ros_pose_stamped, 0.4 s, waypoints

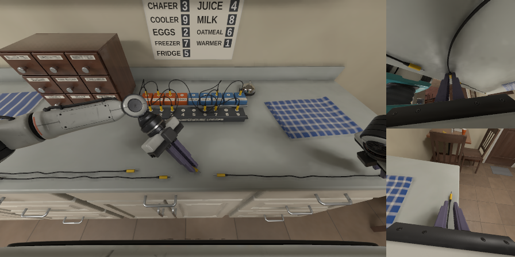R 315 -578 49, 0 -70 -71, -100 1 0, 17. L 344 3 17, -36 -61 -71, 86 -51 0, 9. Base. Head 0 50. Camera 146 0 450, 64 0 -77, 0 -100 0
right_pose: {position: {x: 0.3155, y: -0.5785, z: 0.0489}, orientation: {x: 0.651, y: -0.657, z: 0.269, w: 0.270}}
right_gripper: {position: 0.0167}
left_pose: {position: {x: 0.3445, y: 0.0031, z: 0.0170}, orientation: {x: 0.803, y: 0.457, z: -0.333, w: 0.189}}
left_gripper: {position: 0.0088}
base: {forward: 0.0000, left: 0.0000, turn_left: 0.000}
head: {pan: -0.001, tilt: 0.873}

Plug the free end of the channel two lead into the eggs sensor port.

right_pose: {position: {x: 0.3158, y: -0.5787, z: 0.0487}, orientation: {x: 0.651, y: -0.657, z: 0.268, w: 0.270}}
left_pose: {position: {x: 0.3385, y: 0.0016, z: 0.0699}, orientation: {x: 0.844, y: 0.425, z: -0.272, w: 0.178}}
left_gripper: {position: 0.0004}
base: {forward: -0.0001, left: 0.0000, turn_left: 0.000}
